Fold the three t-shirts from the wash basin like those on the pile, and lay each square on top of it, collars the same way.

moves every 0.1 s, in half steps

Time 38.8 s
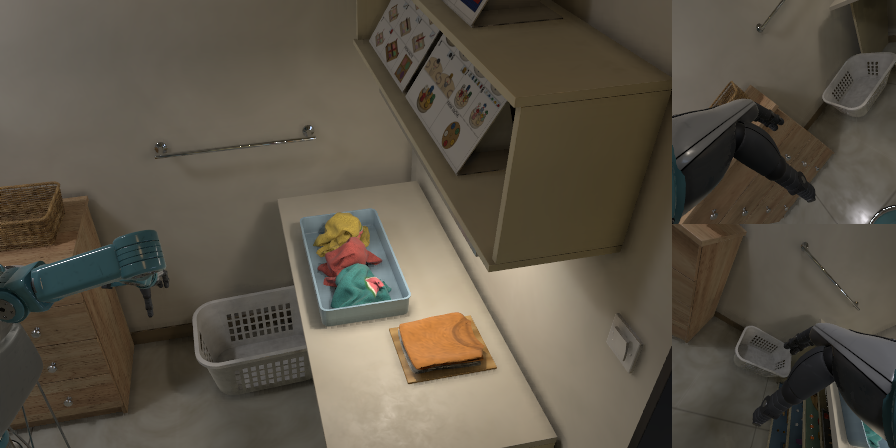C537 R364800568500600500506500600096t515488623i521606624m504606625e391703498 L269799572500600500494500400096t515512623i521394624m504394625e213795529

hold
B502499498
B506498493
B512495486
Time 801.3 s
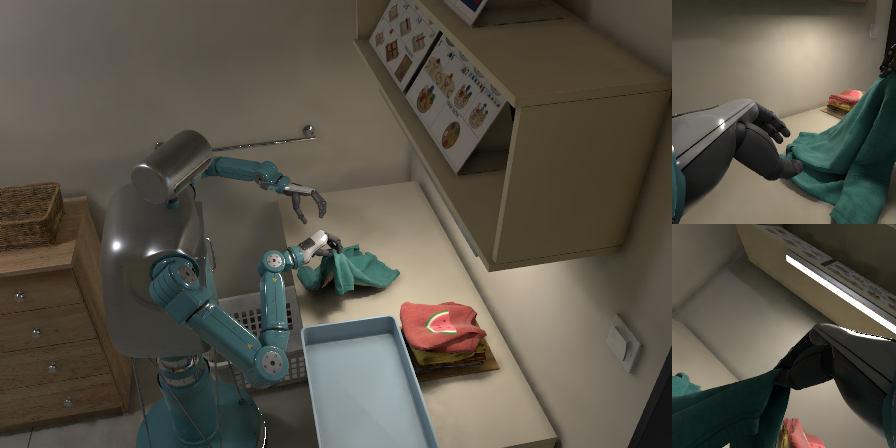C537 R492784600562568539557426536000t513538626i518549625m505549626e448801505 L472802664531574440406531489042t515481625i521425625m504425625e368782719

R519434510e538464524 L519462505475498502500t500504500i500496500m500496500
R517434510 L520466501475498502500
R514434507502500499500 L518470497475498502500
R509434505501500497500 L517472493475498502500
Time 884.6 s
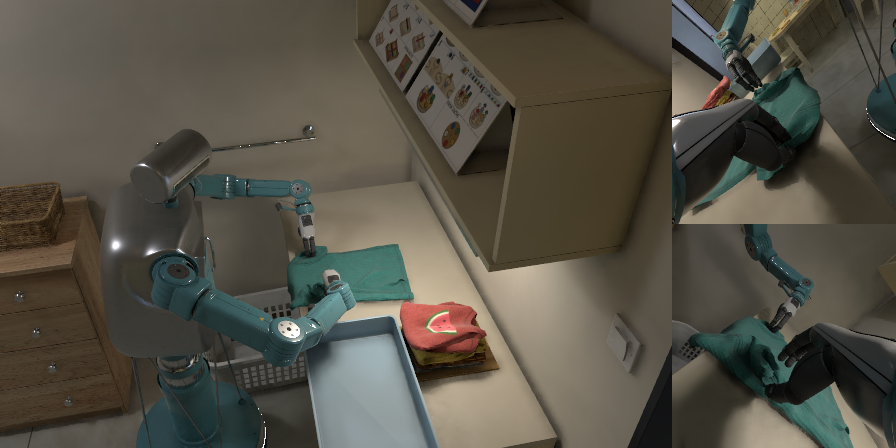C537 R485834606494591540487459590041t515519624i521575625m504575625e460781506 L466842665503599490473511596001t516459622i520443624m504443624e392798706

hold
hold
R497500510
R496500517
R495500519499500498500
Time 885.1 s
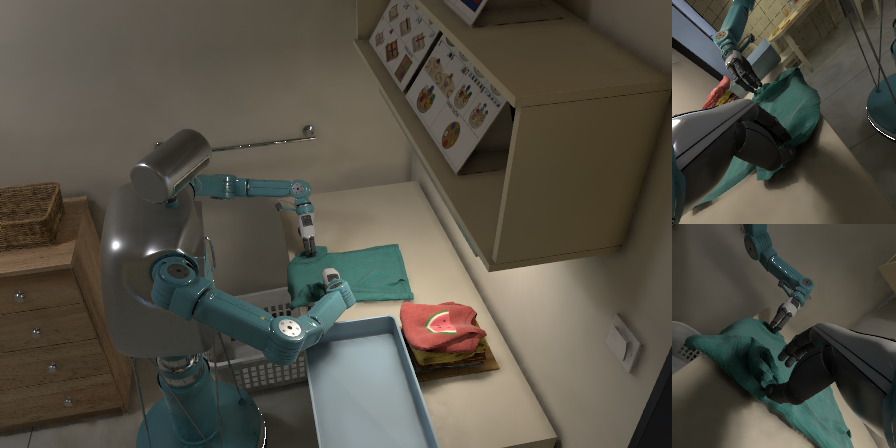C537 R485834608494591540488459590042t515519624i521575625m504575625e460781507 L466842666503599490473511596001t516459622i520443624m504443624e392798706

R492500518e507492512
R492500518
R495500519
R496502521
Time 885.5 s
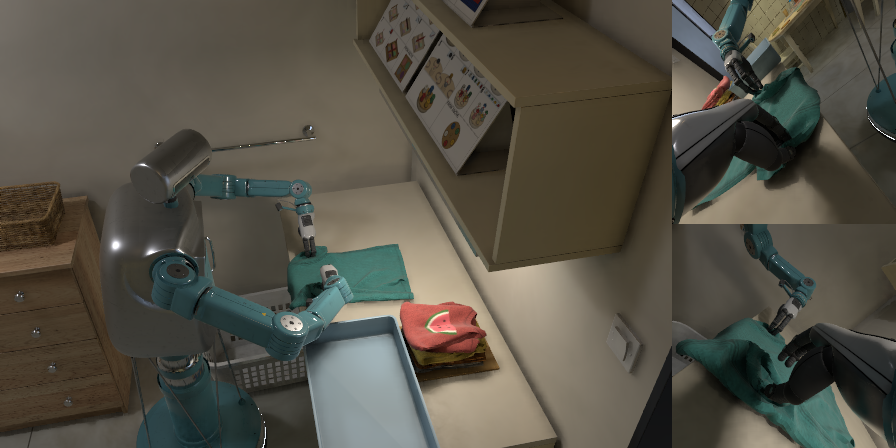C537 R483834611495591540487460591042t515519624i521575625m504575625e461780510 L466842666503599490473511596001t516459622i520443624m504443624e392798706

R494500522
R492500518
R494498517502500499500
R494498517
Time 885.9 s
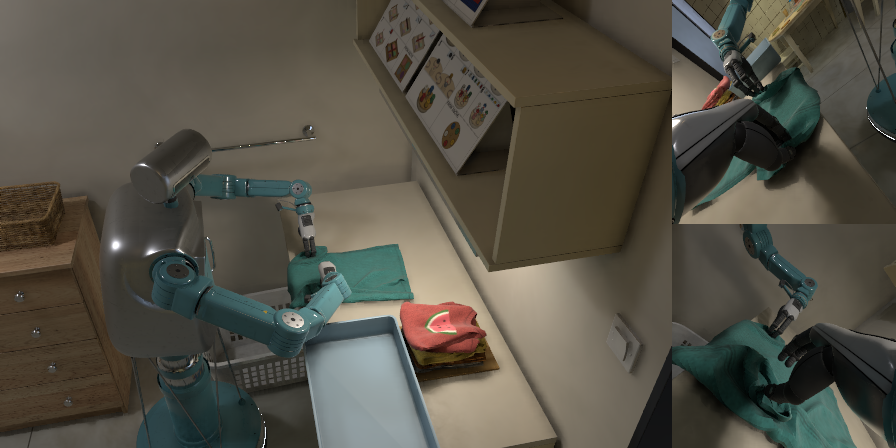C537 R482834616495591540487459590042t515519624i521575625m504575625e462780513 L466842665503599490473511596001t516459622i520443624m504443624e392798706

R495498519503500501500
R495498519
R495498519
R497500519502500499500
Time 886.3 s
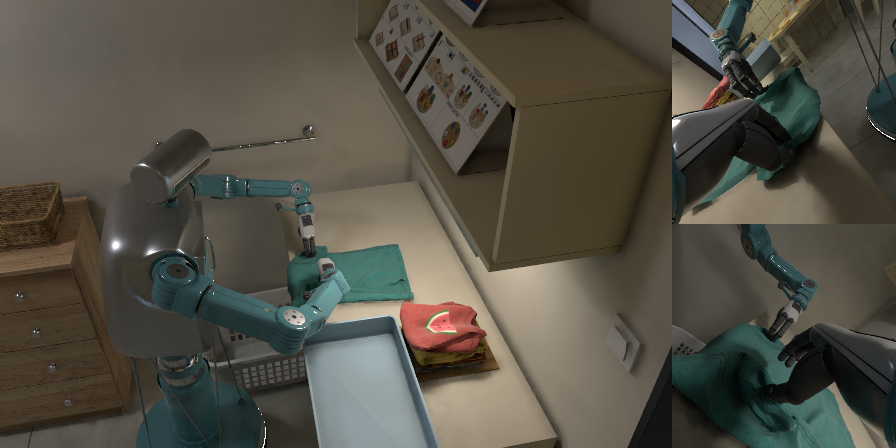C537 R481833620494591541487458590042t515519624i521575625m504575625e462781515 L466842666503599490473511596001t516459622i520443624m504443624e392798706

R497500519
R495500519
R493500520e506496515
R494500517503500501500
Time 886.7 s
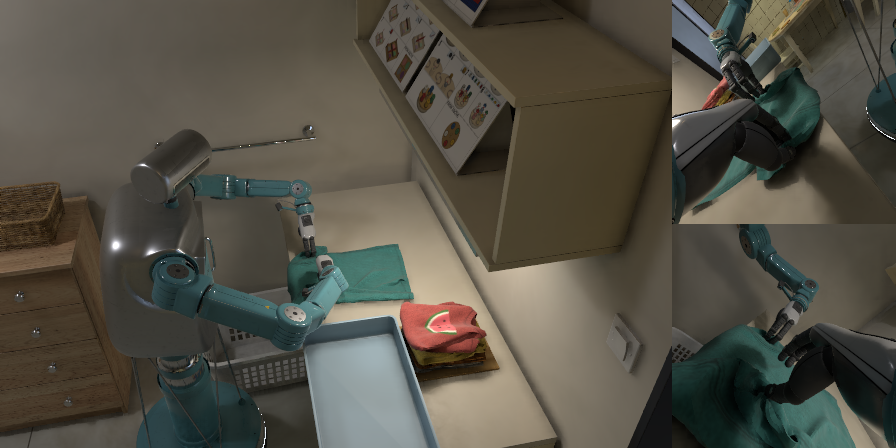C537 R480833624494590542487457590042t515519624i521575625m504575625e463781519 L466842666503599490473511596001t516459622i520444624m504443624e392798706

R494498517
R496500512
hold
hold
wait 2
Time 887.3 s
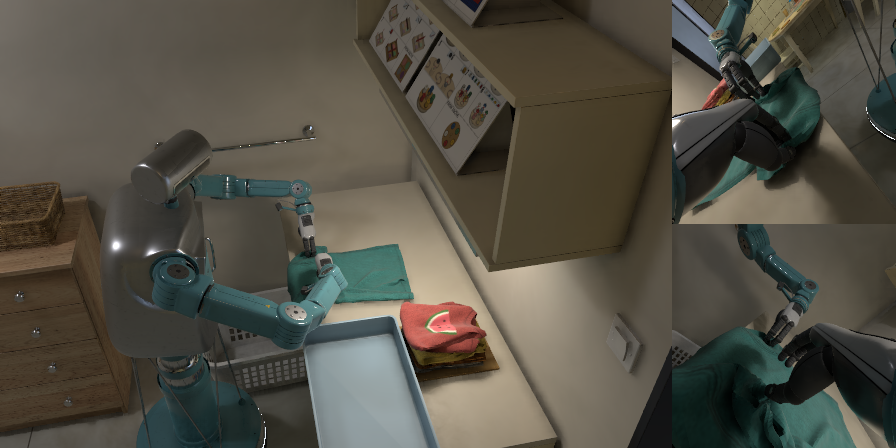C537 R479833626494590543487456589042t515519624i521575625m504575625e463782520 L466842665503599490473511596001t516459622i520444624m504443624e392798706

hold
hold
R499488503496500500500 L502500499
R500476504493500499500 L501498497
R500470504491500499500 L500496496
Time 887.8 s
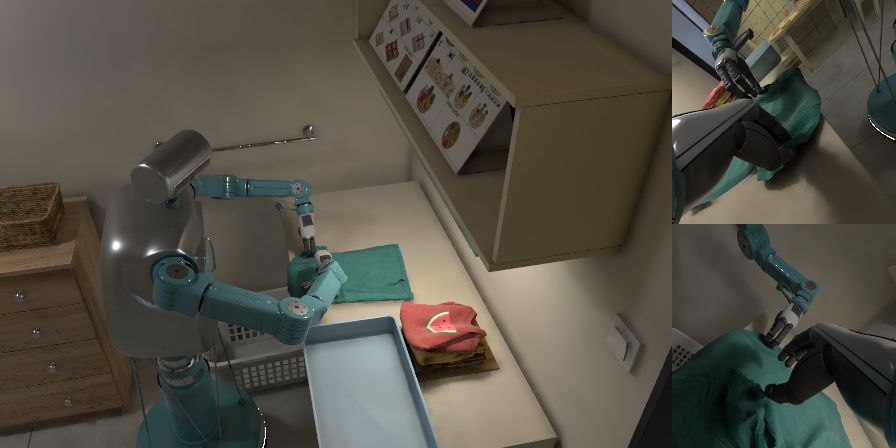C537 R479831627495591541487459590042t515519624i521575625m504575625e464778521 L466842665503599490473511596001t516459622i520443624m504443624e392798706

R502472499491500499500e514452507 L500494496
R506474493493500499500 L501492497
R512476487493502499500 L501490497
R518478480494502500500 L500488496497500499500
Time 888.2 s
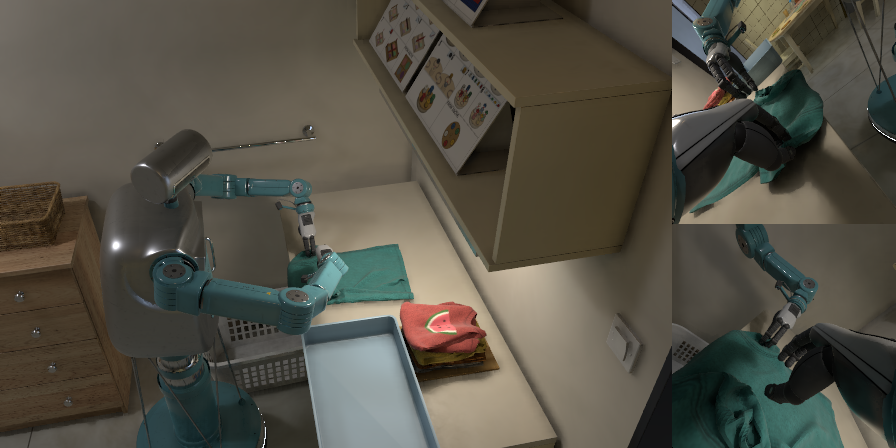C537 R481825625496594535488465593042t515519624i521575625m504575625e467770521 L466840664503599490473511596001t516459622i520443624m504443624e392798706

R520476479494502500500 L500486496
R520478479494502500500 L500488496
R520478479493502499500i500499500m500499500 L502486495
R521480477493502499500 L501486493497500499500
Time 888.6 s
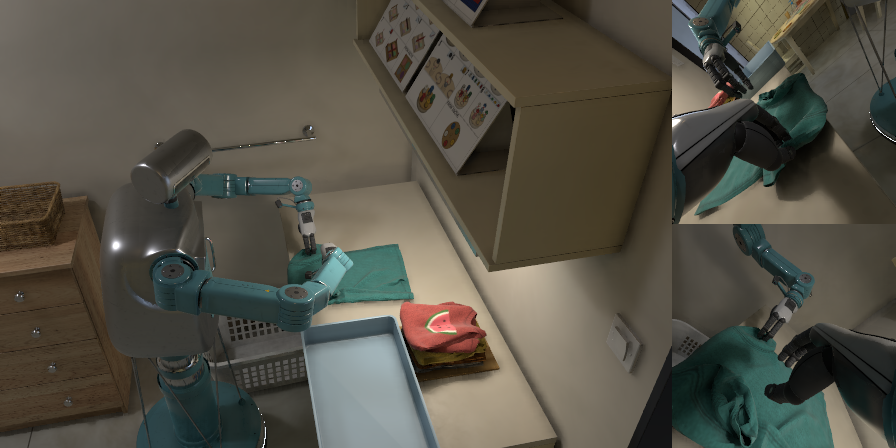C537 R485821620496595531489468594042t515519624i521575625m504575625e467765519 L467838664503599489473512595001t516459622i520443624m504443624e393797707

R519478477493500499500 L500486494
R519480477494500500500 L500486496
R520478479494502500500t500501500 L502486495
R520480479493502499500 L501486493498500501500
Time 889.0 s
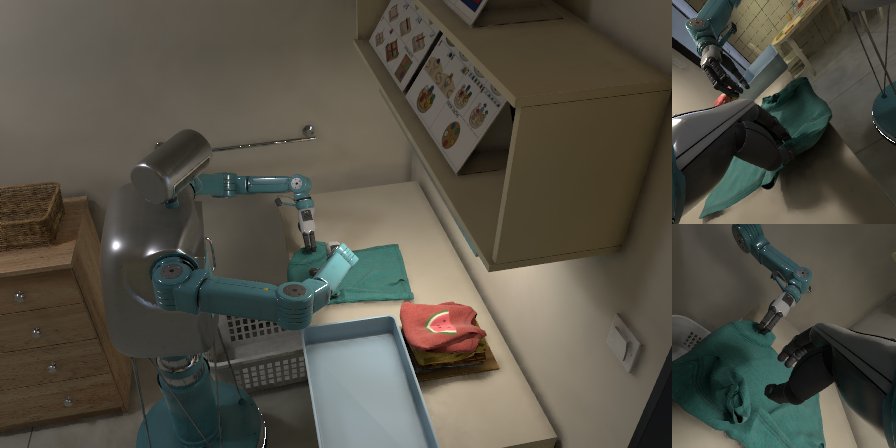C537 R489816615497596526490473596041t515519624i521575625m504574625e467761516 L467834662504599487473513595001t516459622i520443624m504443624e393797707

R520482479493502499500e500474496 L503484490
R522484480496502500500 L503484486497500499500
R521486478496502500500t500501500i500499500 L503484481497500499500
R521488478496502500500 L504484477495500498500
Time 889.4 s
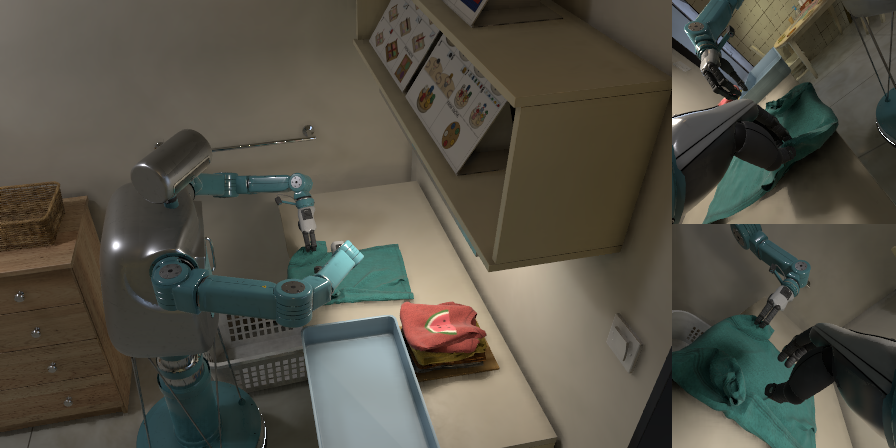C537 R493813611498597523491477597040t515519624i521574625m504574625e467757515 L467831659504599486473515595001t516459622i520443624m504443624e394796707

R524488480496502500500 L505484474
R524490480 L506486472496500500500
R523490478496502500500m500499500 L508486471496500500500
R523492478496502500500 L506484472
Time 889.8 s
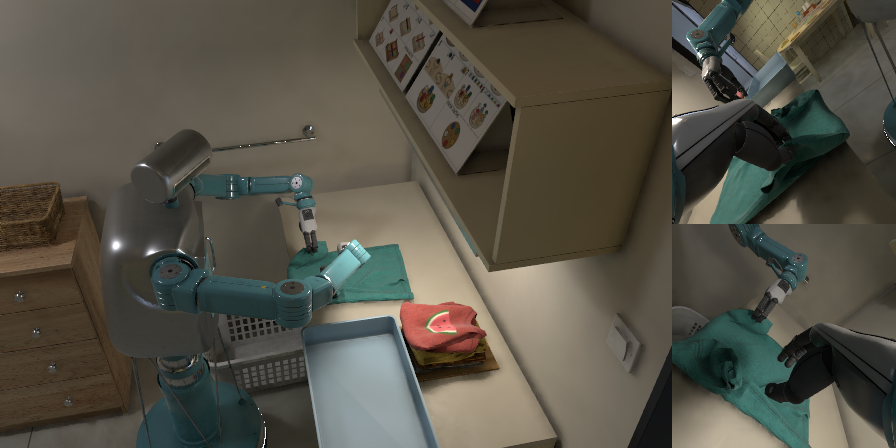C537 R498810606498598520492480598039t515520624i521574625m504574625e467756514 L469828653505598482473518595001t516459622i520443624m504443624e396797705

R524490480496502500500 L505484474497500499500
R522492480496502500500 L506486476495500498500
R521492483 L505490474
R516494487 L504494473496500500500
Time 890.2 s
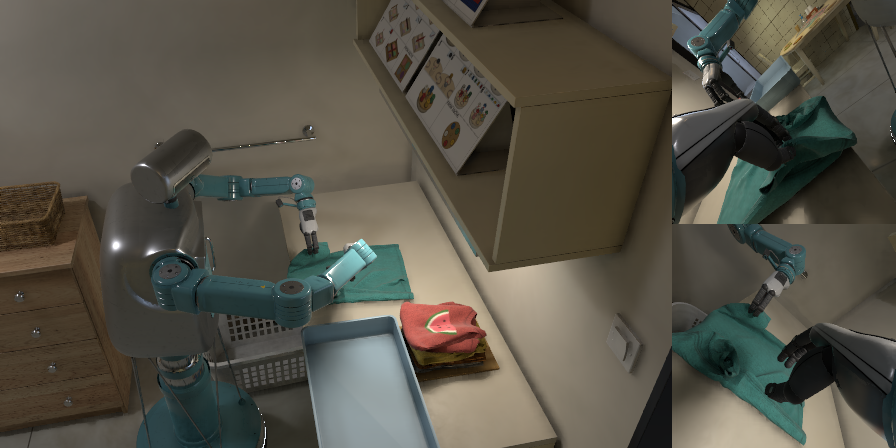C537 R503809602499598518493482598038t515520624i521574625m504573625e467755513 L470825647506598480473521594001t516459622i520443624m504443624e398798704

R511498489 L505500470496500500500
R507500491 L507506469495500498500
R503500492 L507510469495500498500
R502500495 L507510469495500498500
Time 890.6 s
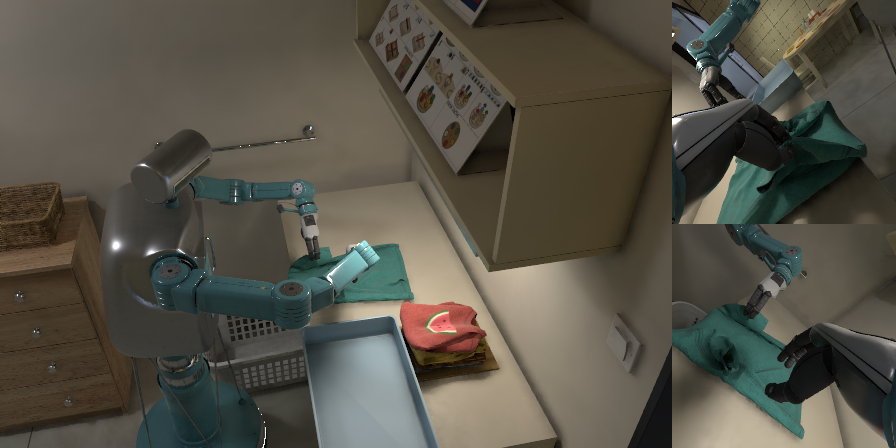C537 R504809600499598518493482598038t515520624i521574625m504573625e466756513 L471826641507597477474524593001t516459622i520443624m504443624e400800701

R502502495 L507510469495500498500
R504502494e500492500 L507510469
R504500494 L507512469496500500500
R503498497 L506516472495500498500
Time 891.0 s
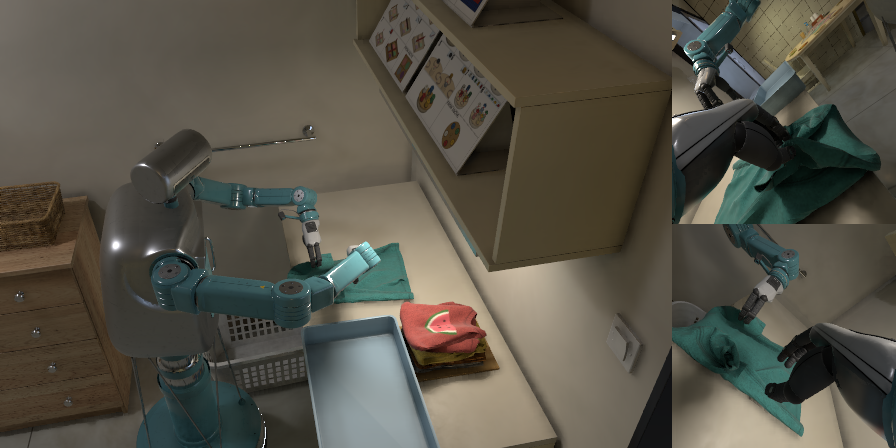C537 R505809599499598518493482598038t515520624i521574625m504573625e466755512 L473829634508596473474528592001t516459622i520443624m504443624e402802697

R503500497 L506520476
L506522478497500499500
R501500497 L506524478497500499500
L504524477497500499500
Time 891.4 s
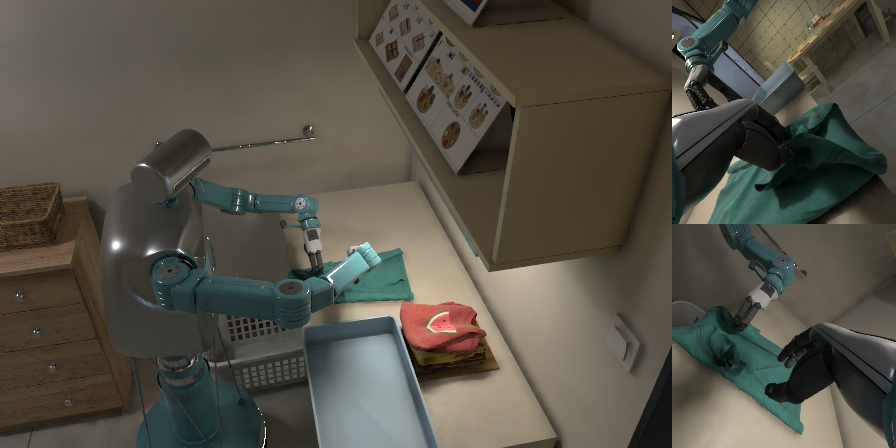C537 R505809598499598518493482598038t515520624i521574625m504573625e466755512 L474833629508595471474530592001t516459622i520443624m504443624e402805694

L504522479497500499500
L503514486
hold
hold
hold
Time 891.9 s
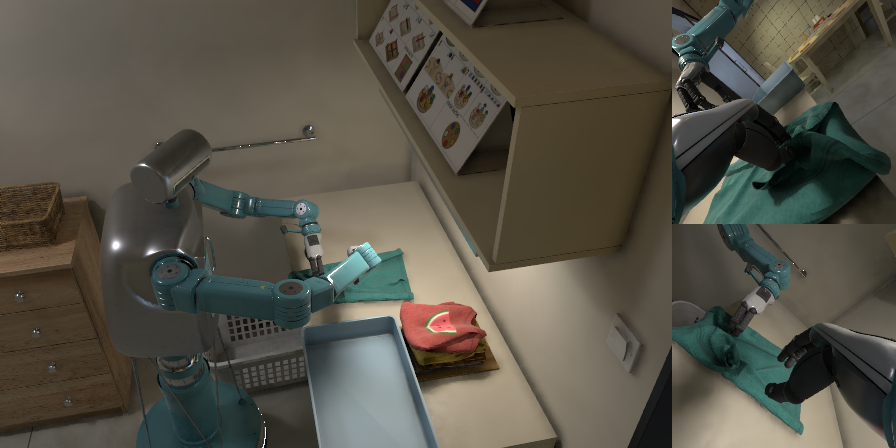C537 R505809598499598518493482598038t515520624i521574625m504573625e466755512 L474836627509595470474531592001t516459622i520443624m504443624e403807692

L501506497496500500500
L501508491491498499500i500508497
L502506484490498497500t501495499i500504499m500501500
L504500479490500497500t500503501i500499500m500498501
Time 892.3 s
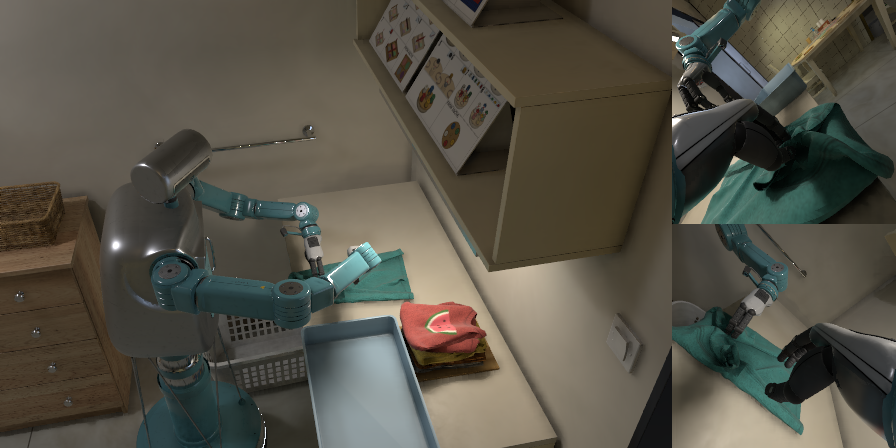C537 R505809598499598518493482598038t515520624i521574625m504573625e466755512 L474837626509594467474534590001t516459622i521443624m504443624e402809691

L506496478493500499500t499514502i500490501m500490501
L506492478495500498500t499509502i500495501m500496501
L505490481495500498500t499513502i501491501m500492501
L504486483t500504501i500498500m500498500
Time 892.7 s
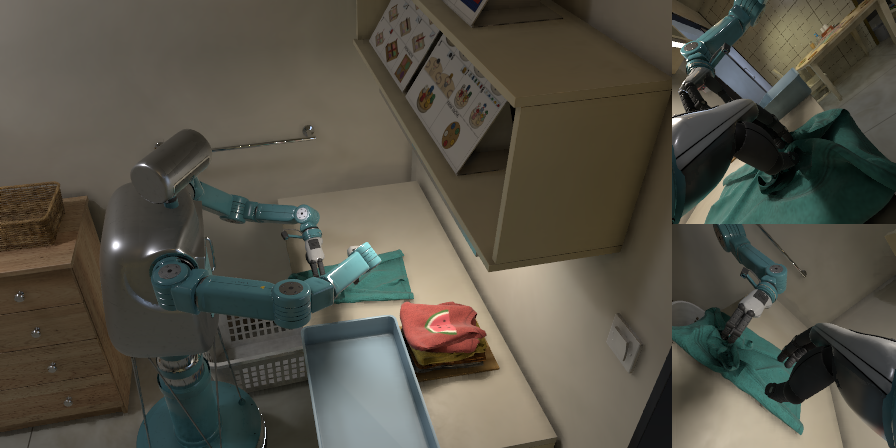C537 R505809598499598518493482598038t515520624i521574625m504573625e466755512 L476835620511592462475540588019t515470624i521436626m504436626e403810688

L503482490t500507500i500494500m500494500
L502478495503498501500t501500500i500499500m501500500
L504474499505496502500t500504500i500496500m500496500
L504472499507496501500t500501500i500499500m500499500
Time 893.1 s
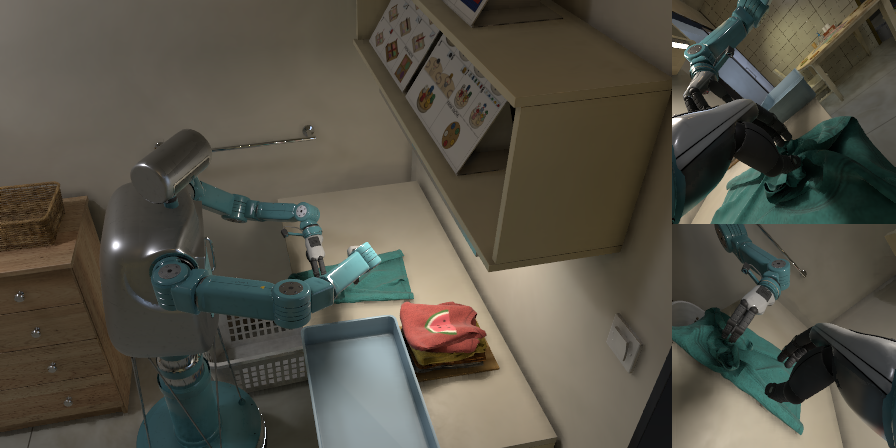C537 R505809598499598518493482598038t515520624i521574625m504573625e466755512 L476831619511592463473539588027t515474625i521432626m504432626e404808688

L503472501507496501500t500504500i500497500m500496500
L504470505505498502500t500501500i500499500m500499500
L505474513505498502500t500502500i500498500m500498500
L506478521505500502500
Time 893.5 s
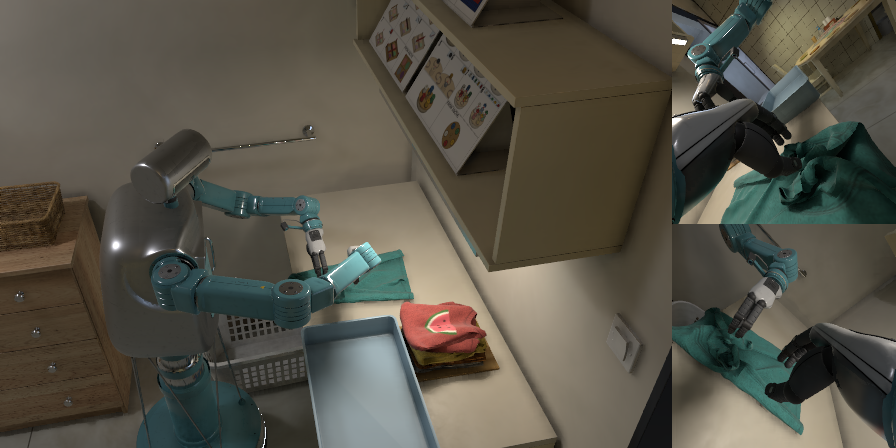C537 R505809598499598518493482598038t515520624i521574625m504573625e466755512 L477826620510594467471535589032t515477625i521430626m504429626e407805690

L506482526i500498500
L507484527503500501500t500501500m500499500
L507484527504500500500
L506484526505500502500t500501500
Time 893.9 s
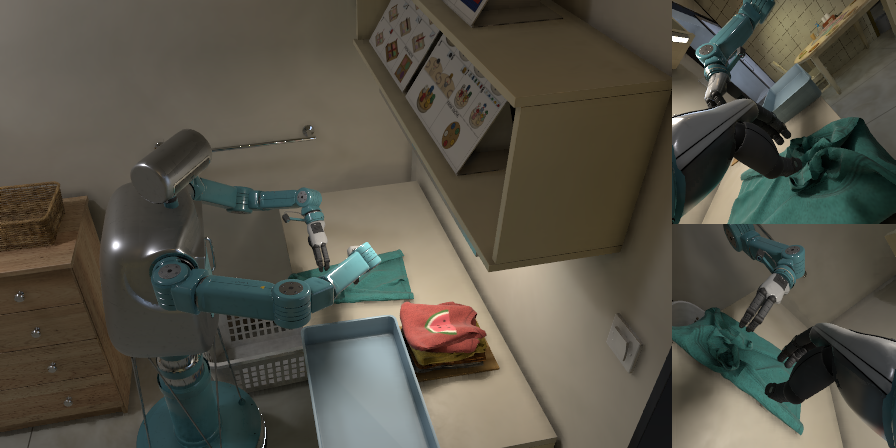C537 R505809598499598518493482598038t515520624i521574625m504573625e466755512 L479822626510595470471531590035t515478625i521428626m504428626e408802692

L506484526
L507486527504500500500t500501500m500499500
L509486529504500500500
L509484529505500502500i500499500
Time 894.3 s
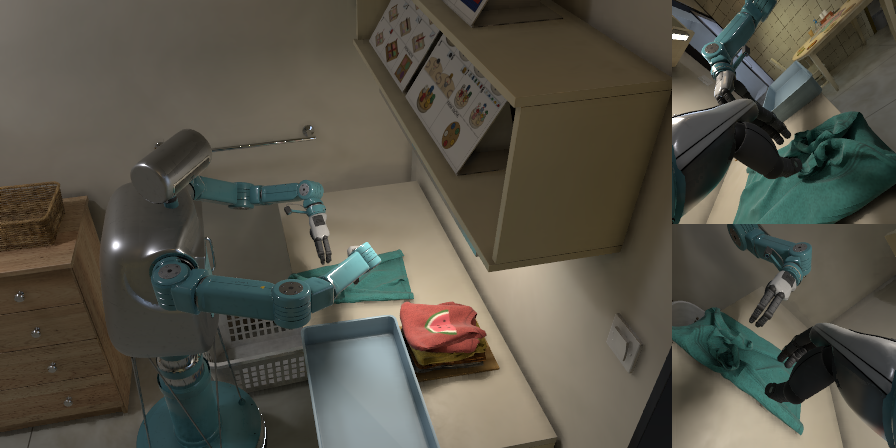C537 R505809598499598518493482598038t515520624i521574625m504573625e466755512 L480818632509596473470528591036t515478625i521428626m504427626e409799694

L509484529
L508486529503500501500t500501500
L507486527504500500500
L507486527505500502500
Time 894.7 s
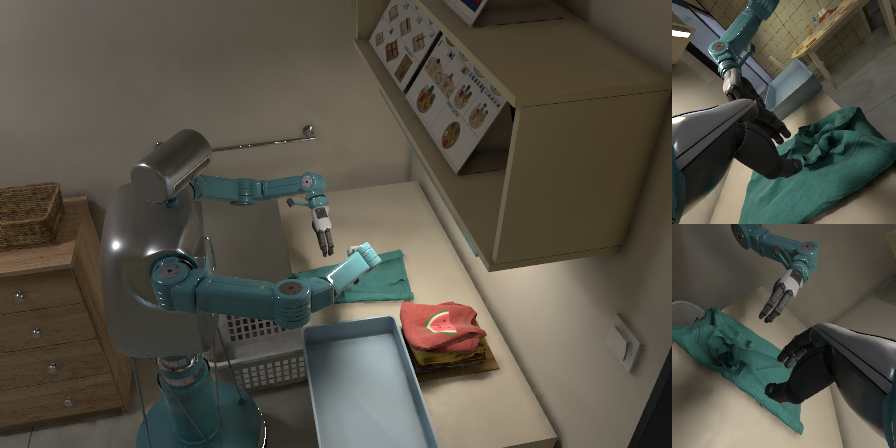C537 R505809598499598518493482598038t515520624i521574625m504573625e466755512 L482815638508597475470526592037t515479625i521427626m504427626e410796696

L510486526
L512490525503500501500
L513492527503498501500
L514492529503498501500
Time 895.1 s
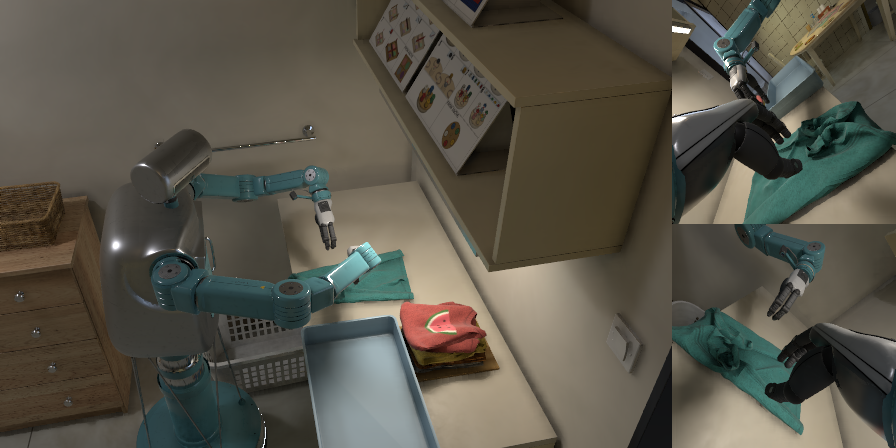C537 R505809598499598518493482598038t515520624i521574625m504573625e466755512 L484813643507597478469523592037t514479625i521427626m504427626e412794697

L513494527503498501500
L515494526
L515494526504498500500
L513494527
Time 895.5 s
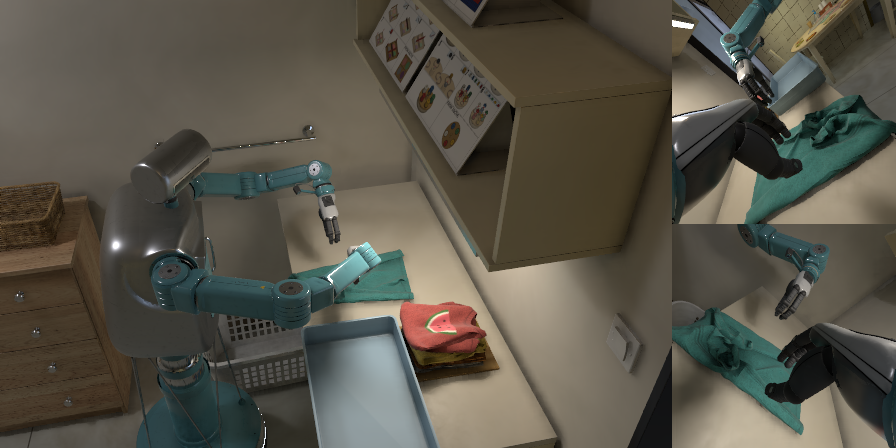C537 R505809598499598518493482598038t515520624i521574625m504573625e466755512 L487812649506598479468522592037t514479625i521427626m504427626e414791697

L513494527
L513492527503498501500
L513492527
L515494526504498500500
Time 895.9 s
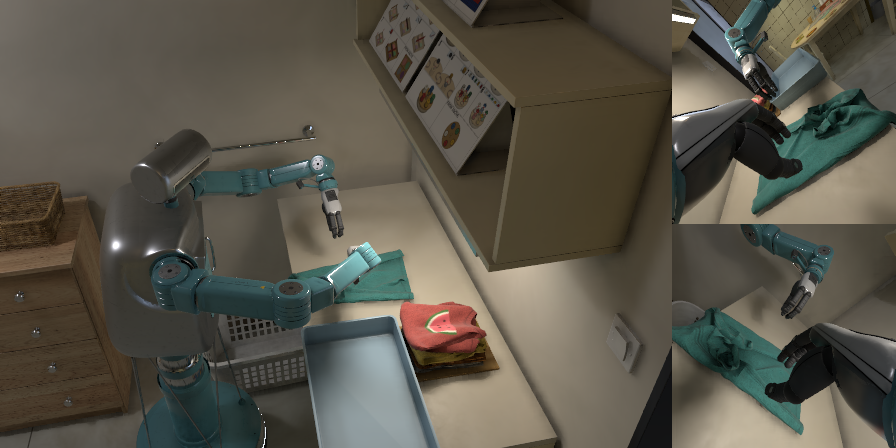C537 R505809598499598518493482598038t515520624i521574625m504573625e466755512 L490810655506598481467520592037t514479625i521427626m504427626e415788698

L515494526
L512492525503500501500
L507496517
L503498507
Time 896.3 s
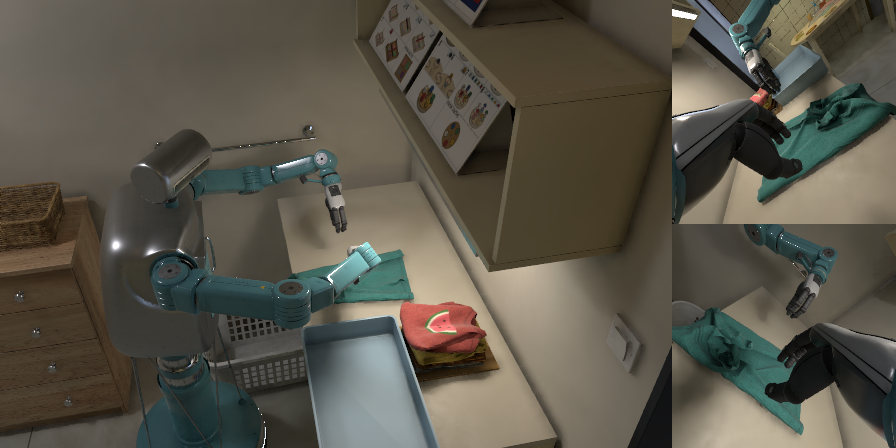C537 R505809598499598518493482598038t515520624i521574625m504573625e466755512 L492809660506598483467518593037t514479625i521427626m504427626e417786697

hold
hold
hold
B504500500
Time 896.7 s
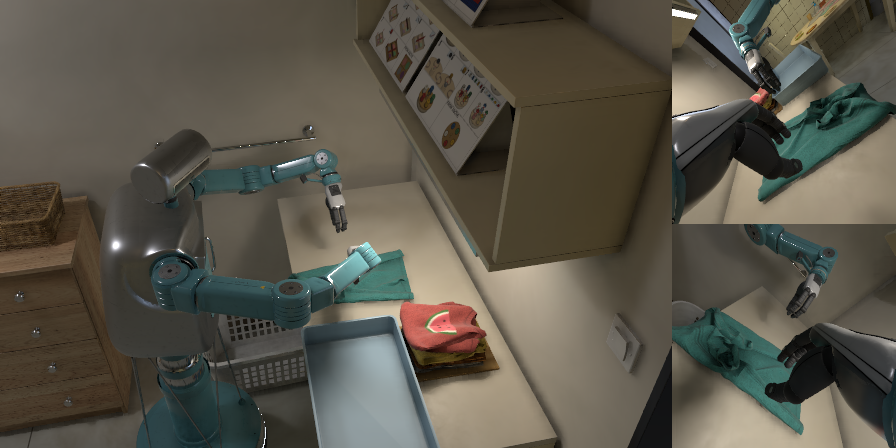C537 R505809598499598518493482598038t515520624i521574625m504573625e466755512 L492809660506598483467518593037t514479625i521427626m504427626e417786697

B515500500
B530500501
B544500501
B552500501
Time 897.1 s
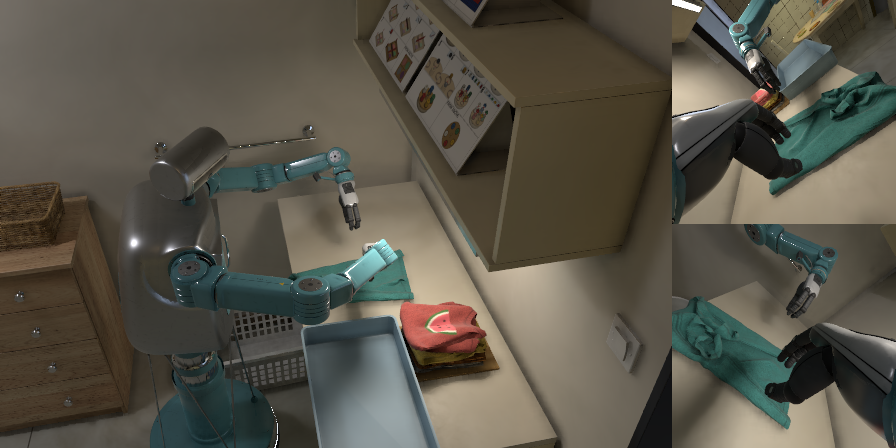C537 R520809602499598518493482598038t515520624i521574625m504573625e478755515 L506809663506598483467518593037t514479625i521427626m504427626e428786700

B555500501
B551500501
B542500500
B529500500
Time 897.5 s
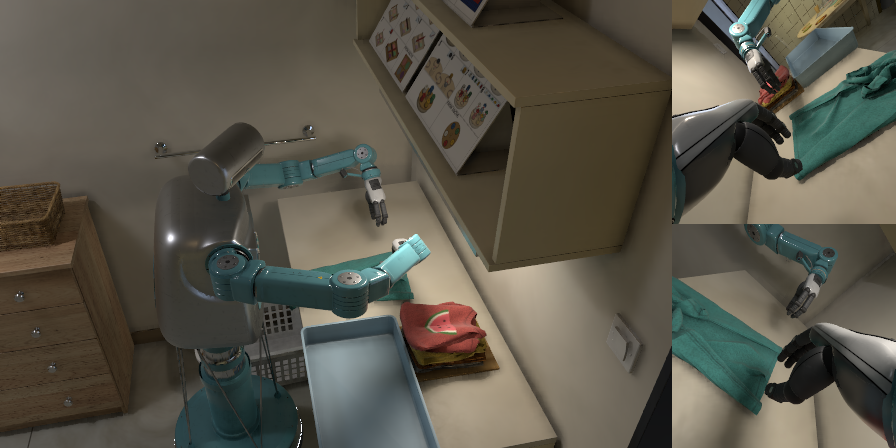C537 R541809606498598518493482598038t515520624i521574625m504573625e500755519 L527809668505598483466518592037t514479625i521427626m504427626e450786705

B513500500
hold
hold
hold
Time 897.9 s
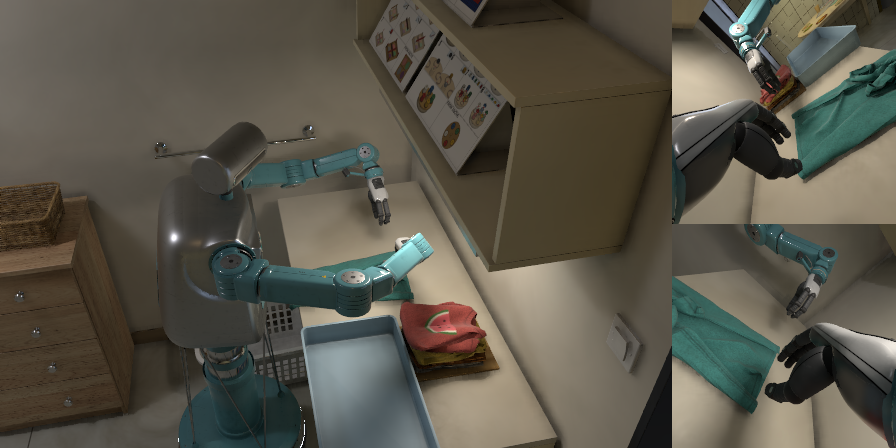C537 R541808607499598518493482598038t515520624i521574625m504573625e503755520 L528809668506598483466518592037t515479625i521427626m504427626e453786705

hold
hold
hold
R501510502497500499500t500502500i500498500m500499500 L504510494503500501500t501500500i500501500
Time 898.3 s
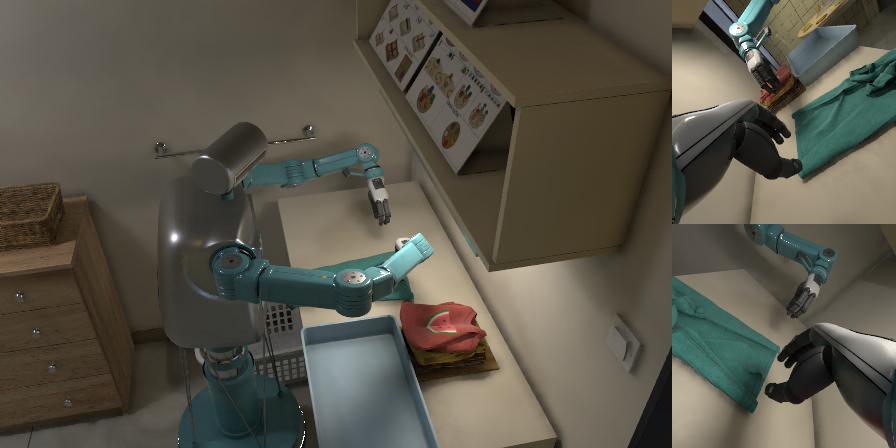C537 R542809607499598518493482598038t515520624i521574625m504573625e503755520 L528809668506598483466518592037t515479625i521427626m504427626e453786705

R502520506493500499500t500504500 L513520488507498501500t501499500m500501500
R501526508491500499500t500502500i500498500m500498500 L516526485508498503500
R501524508491500499500t500503500i500498500 L515524483508498503500i500501500
R503524507491500499500t500509498i500494499m500496499 L513526484508500503500t500495499i500504499m500502499
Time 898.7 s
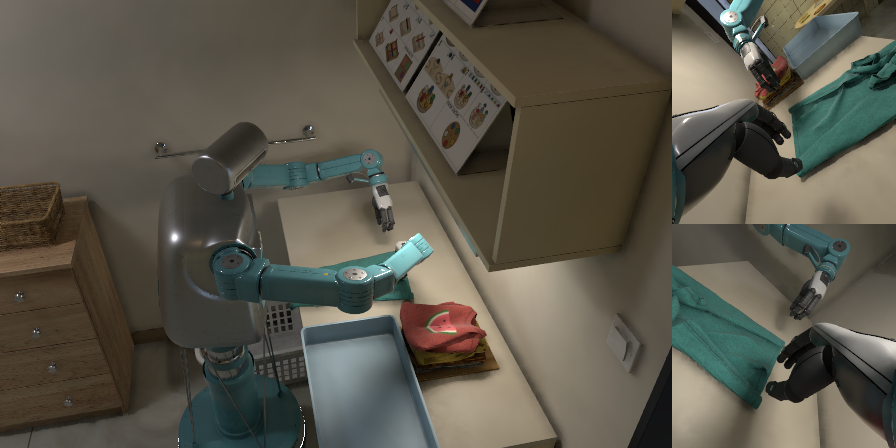C537 R542814608499599512492488599033t516523624i521571625m504572625e504756523 L531814665503599489465512593035t515478625i521428626m504428626e456786702

R505524507491500499500t500503500i500496500m500496500 L514524486507500501500t500499500i500501500m500501500
R503526507491500499500t500503500m500498500 L514524486507498501500t500495499i500503499m500502499
R503526507491500499500t500498501 L512524487510498503500t500499500i500501500m500502500
R503524507493502499500t500501500i500499500m500499500 L512524487510498503500t500497500i500502500m500501500
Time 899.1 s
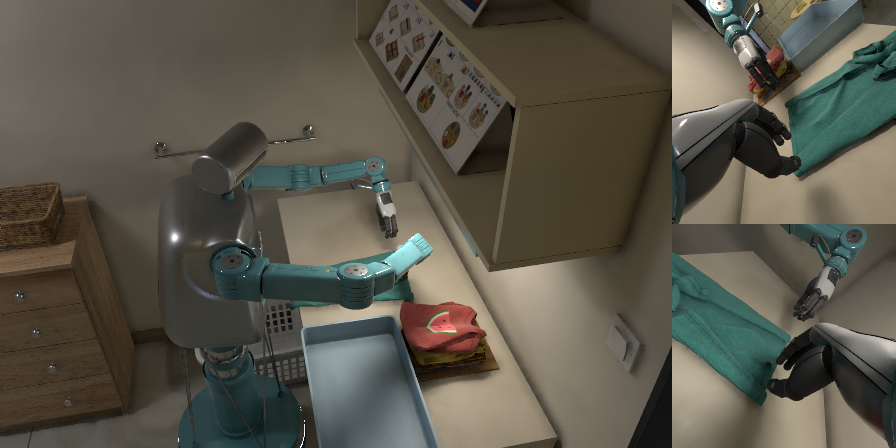C537 R543819609500600506492494600026t515527624i521567625m504569625e504757528 L533819663502600494464507593029t515475624i521431625m504430625e459786699

R503524507493502499500t500506499i500495499m500497500 L514524488508498503500t500494499i500504500m500502500
R503524507491500499500t499500500i500499500m500499500 L514524486507498501500t499500500i500499500m500500501
R503526507491500499500t500505499i500497499m500499499 L513524488508498503500t500496499i500503499m500502499
R503526507491500499500t500500501i500500501m500498500e502500525 L513524488508500503500t500502501i500500501m500502500
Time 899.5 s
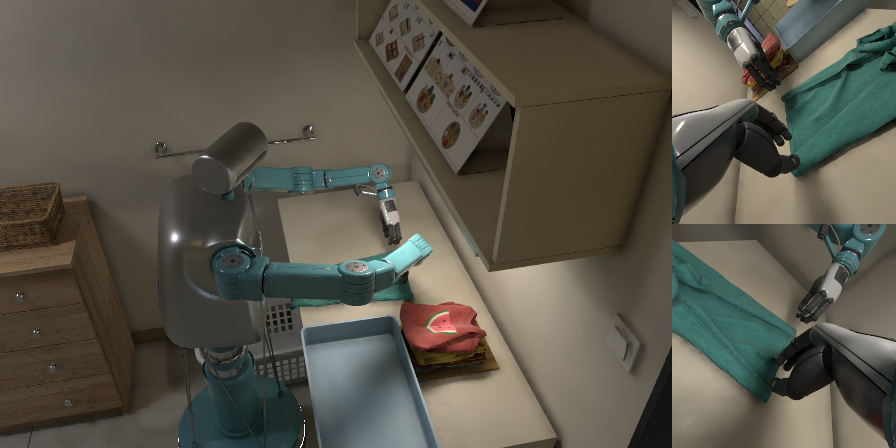C537 R544825610500600499493501600020t515530624i521564625m504567625e505758533 L536825660499600500463500593024t515472624i521433625m504431625e461786695

R501526508493500499500t500502500i500499500m500499500 L513524488509500501500t500498500i500502500m500501500
R503524507493500499500t501508498i500495499m500497500 L509526490507500501500t501494499i500504500m500502500
R501526504493500499500t500499500i500499500m500501500 L508526493507498501500t500502500i500499500m500501500
R501528504493500499500m500498501 L506526493505500502500
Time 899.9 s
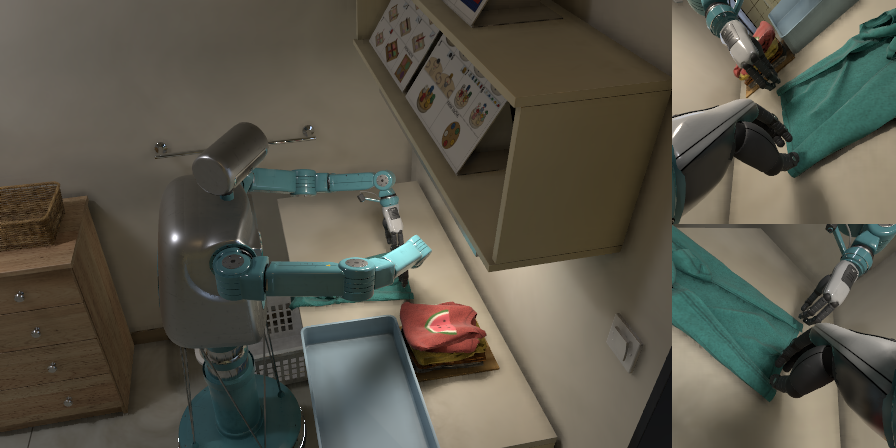C537 R544829611501600495493505600013t516535623i521561624m504565625e505760537 L538829659498600505462495593020t516469623i521436625m504433625e464787691

R501528504494500500500 L504528494505500502500
R501528504494500500500 L503526497505500502500i500499500m500499500
R500528504495500498500 L503526497507500501500
R501526502 L503526497
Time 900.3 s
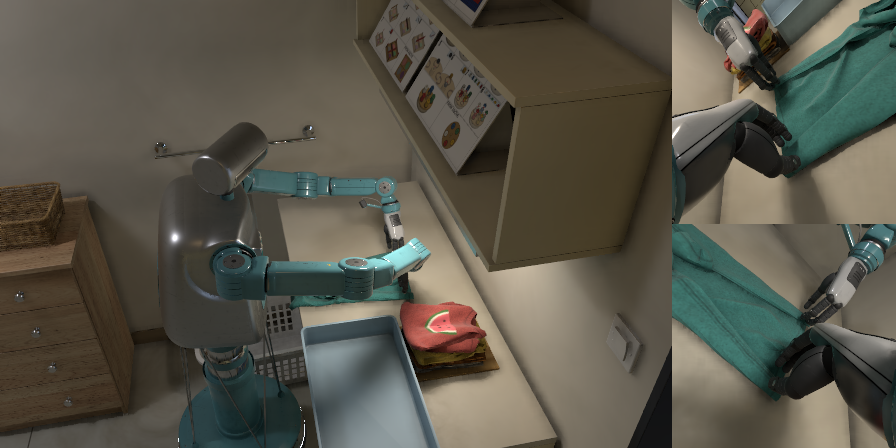C537 R544836612501599490493510599018t515530624i521563625m504564626e505763541 L539836658496599510463490592026t515474624i521433625m504432625e465787688

R501524502498500501500 L503524497
R502516499 L502514499
L500504500
R500500500
